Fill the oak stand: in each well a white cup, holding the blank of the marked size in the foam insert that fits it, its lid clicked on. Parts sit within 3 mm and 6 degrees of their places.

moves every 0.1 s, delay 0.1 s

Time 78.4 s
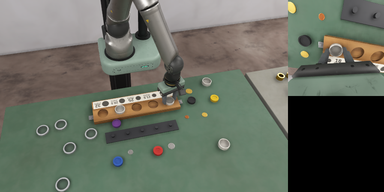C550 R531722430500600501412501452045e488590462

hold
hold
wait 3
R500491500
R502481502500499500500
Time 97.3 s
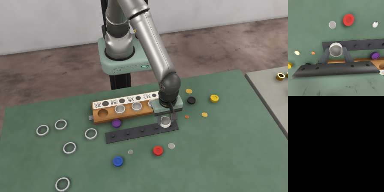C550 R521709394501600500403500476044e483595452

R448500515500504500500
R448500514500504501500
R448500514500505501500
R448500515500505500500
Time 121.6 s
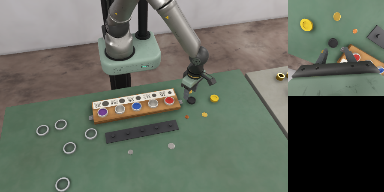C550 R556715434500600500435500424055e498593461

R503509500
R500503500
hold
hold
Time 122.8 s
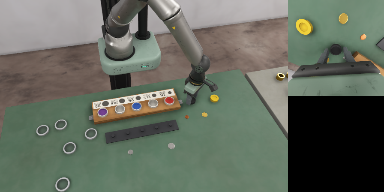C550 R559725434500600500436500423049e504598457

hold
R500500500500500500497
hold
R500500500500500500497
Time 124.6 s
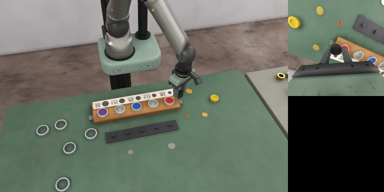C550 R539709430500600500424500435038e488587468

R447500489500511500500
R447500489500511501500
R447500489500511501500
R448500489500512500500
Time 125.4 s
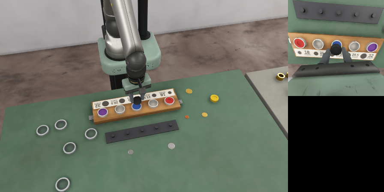C550 R491709420500600500406500465038e471582476

R457505491500509500500
R469509493500507501500
R485514497
R496513499
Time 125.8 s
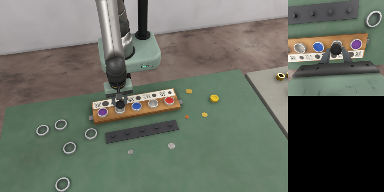C550 R475712417500600500403500477038e465582474

R499507500
hold
hold
hold
R501503500
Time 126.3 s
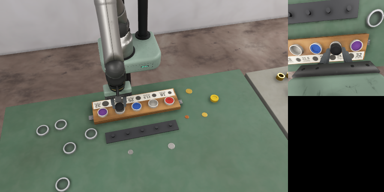C550 R474715417500600500403500477038e465584470

R501507500
R501509500
R500509500
R500507500
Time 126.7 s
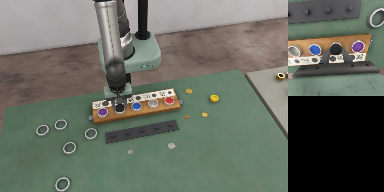C550 R475718417500600500403500477038e465585468

R500504500
hold
R500500500500500500509
hold
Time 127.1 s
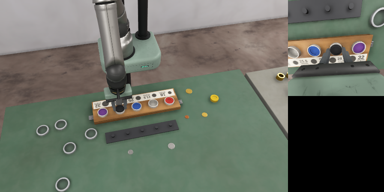C550 R475719417500600500403500477041e465585466

hold
hold
R502490500
R506482501
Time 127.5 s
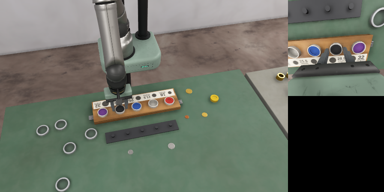C550 R475719417500600500403500477047e465585467

R519483504500498500500
R535490506500495500508
R546495508500494500500
R551498510500493500500
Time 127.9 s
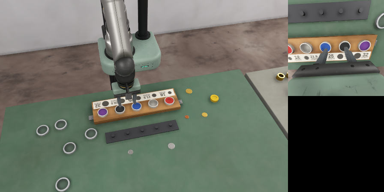C550 R486712419500600500404500472055e468583472

R552499510500493499500
R552500510500492499500
R552500510500492500500
R553500509500493500500e516506490
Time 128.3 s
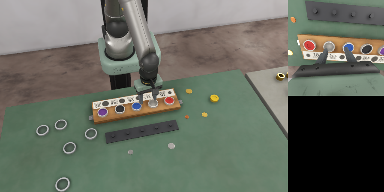C550 R509712423500600500408500461055e476583472

R552500509500493499500e517507489
R551500509500493499500
R553500510500492500500
R553500510500492500500
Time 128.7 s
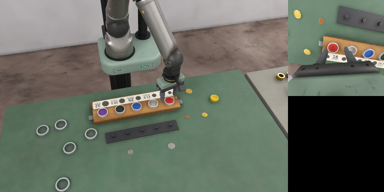C550 R533712428500600500413500452055e485586468

R552500510500493499500
R552500510500493499500
R552500509500493500500
R552500509500493500500
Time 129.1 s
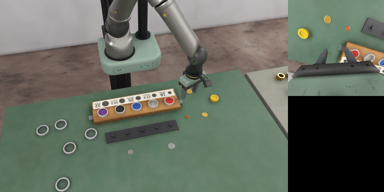C550 R556712432500600500419500442055e496591464

R552501510500492499500
R551503510500492499500
R545508508500494500500
R536512506500495500500
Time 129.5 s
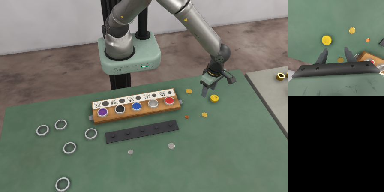C550 R579713436500600500426500433055e509598461

R522515504
R510515502
R504510500
hold
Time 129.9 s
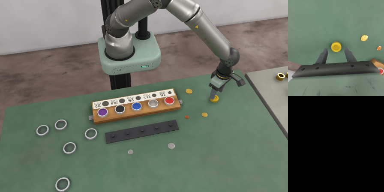C550 R587719438500600500428500430055e518606459

hold
hold
R498507500
R497514500500500500497e501506494
R498514500
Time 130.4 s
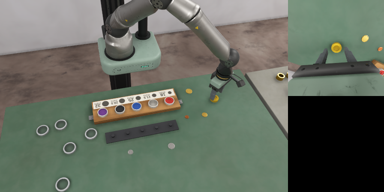C550 R587721438500600500428500431055e519606458

R500509500500500500497
R501504500500500500497
R500501500500500500497
hold
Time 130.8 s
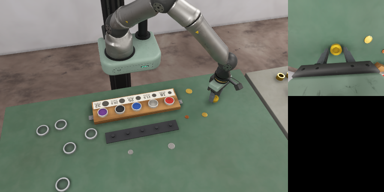C550 R587725438500600500428500431049e520609456

hold
R500500500500500500497
hold
R500500500500500500497
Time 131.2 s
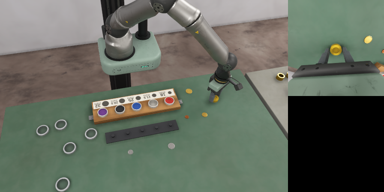C550 R587725438500600500428500431045e520609456

hold
R500500500500500500497
hold
R500500500500500500497
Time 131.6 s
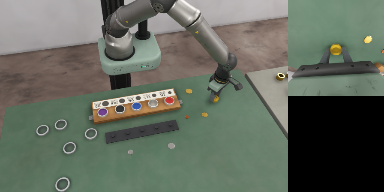C550 R587725438500600500428500431039e520609456

hold
R500498500
R500490500
R498479499
R491470498
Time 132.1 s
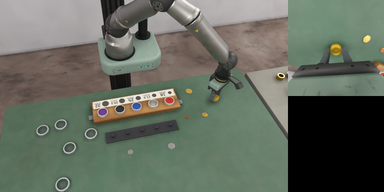C550 R587722438500600500428500431038e519608457

R480468497500501500500
R465475495500502500500
R453484493500502500500
R447492491500502500500
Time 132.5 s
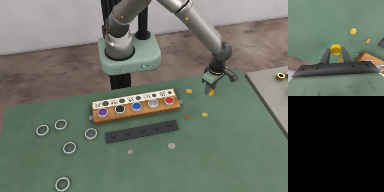C550 R575710436500600500427500432038e509598461

R446497491500502500500
R446500491501502500500
R446500492501503501500
R446500491500503501500
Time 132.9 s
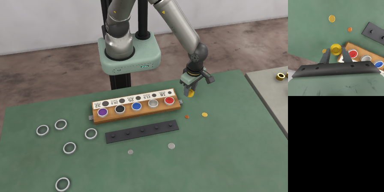C550 R551709432501600500425501434038e494590465

R446500491
R446501491500502500500
R447502492500503500500
R453504493
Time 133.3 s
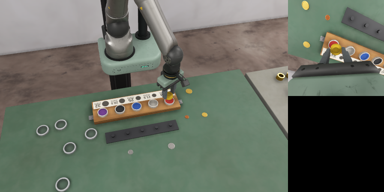C550 R526709428501600500422501437038e483585470

R462507494500501501500
R477512496
R491515498
R497510499
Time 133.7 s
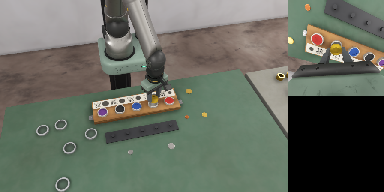C550 R513713426500600500421500438038e477584471

R499503500
hold
R501500500
hold
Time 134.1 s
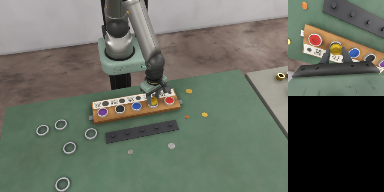C550 R512715426500600500421500438038e477585469

hold
R500504500
R501508500
R501509500e499504491
R500509500
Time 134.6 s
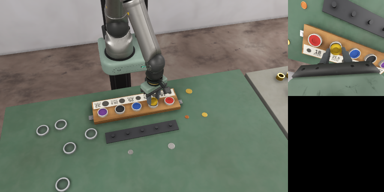C550 R513717426500600500421500438038e478585468

R499507500
R500503500
hold
R500500500500500500509
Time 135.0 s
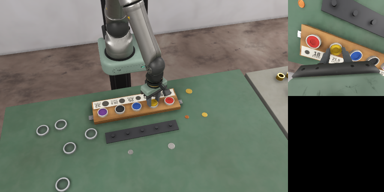C550 R512719426500600500421500438038e478587465

hold
hold
hold
R501491500
R504483500
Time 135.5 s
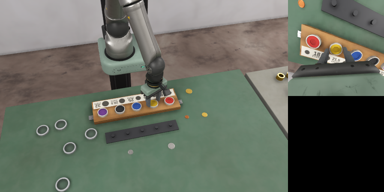C550 R512719426500600500421500438047e478587465

R516483498501501501500
R531487494503500502497
R541493492505500503500
R546497492505500504497
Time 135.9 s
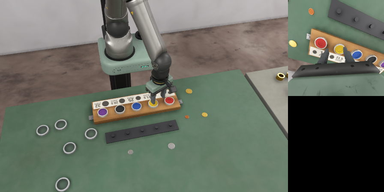C550 R520712424498600502421500439046e480586467

R548499492505500504497
R549500492505500504500
R548500492505500504500
R548501492505500504500
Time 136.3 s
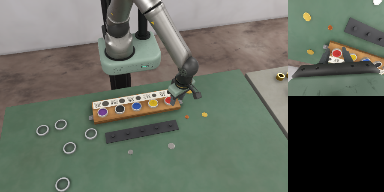C550 R541711421492599510421500439041e491594456

R548503492505500503500
R547506492505500503500
R539512494504500503500
R529517495503500503500
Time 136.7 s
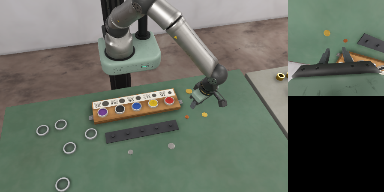C550 R562713417486597518421500439041e506607447

R517518497502500501500
R508517499
R501510500
R500503500
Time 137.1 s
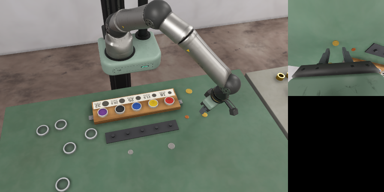C550 R571720416484596521421500439041e514617443

hold
hold
R499508500
R499516500500500500497
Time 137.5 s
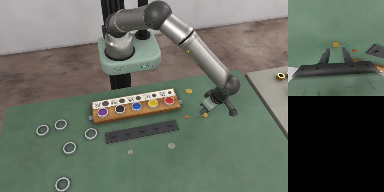C550 R571721416484596521421500439041e514617443

R500514500
R500508501500500500497
R500504500
R500503500
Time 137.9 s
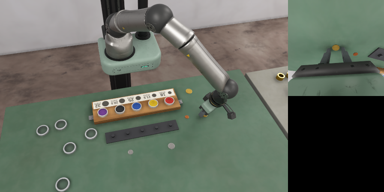C550 R571726416484596521421500439035e515620442

hold
hold
R500500500500500500497
hold
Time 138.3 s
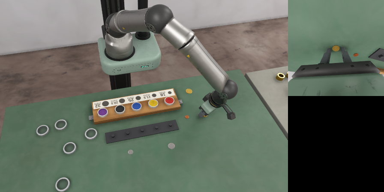C550 R571727416484596521421500439035e515620442

R500500500500500500497
hold
R500500500500500500497
hold
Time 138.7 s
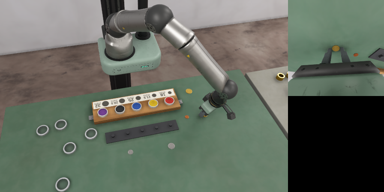C550 R571727416484596521421500439029e515620442

R500500500500500500497
hold
R500500500500500500497
hold
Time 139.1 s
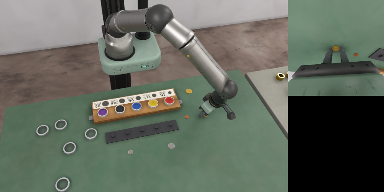C550 R571727416484596521421500439024e515620442

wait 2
R500490500500500500490
R499480500500500500490
R493471501499501499490e486481506
R484468502498502499500
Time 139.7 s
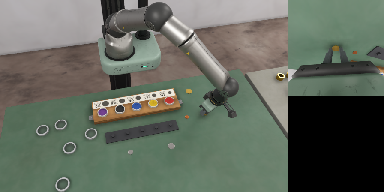C550 R571723416484596521421500439023e514618443

R470472502497503498500
R459480504496504498500
R453489504496504498500
R451496504497503498500
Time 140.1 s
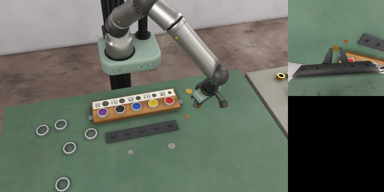C550 R558711417488598517418500442023e502604449

R450499504497503498500
R450500504496504498500
R450500505496504498500
R450500505496504498500
